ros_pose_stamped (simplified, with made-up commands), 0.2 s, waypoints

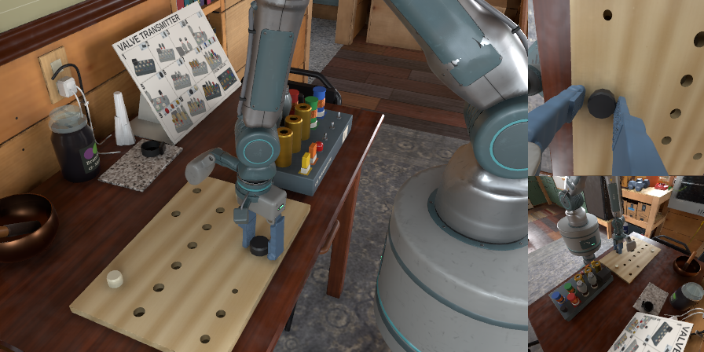R 399 165 32, 7 0 -100, 100 5 7, 49. Camera -32 693 696, 48 -64 -59, -80 -60 0
pose: {position: {x: 0.3988, y: 0.1647, z: 0.0318}, orientation: {x: 0.689, y: 0.724, z: 0.025, w: 0.024}}
gripper: {position: 0.0486}

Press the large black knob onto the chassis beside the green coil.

pose: {position: {x: 0.3985, y: 0.1644, z: 0.0318}, orientation: {x: 0.689, y: 0.724, z: 0.025, w: 0.024}}
gripper: {position: 0.0086}
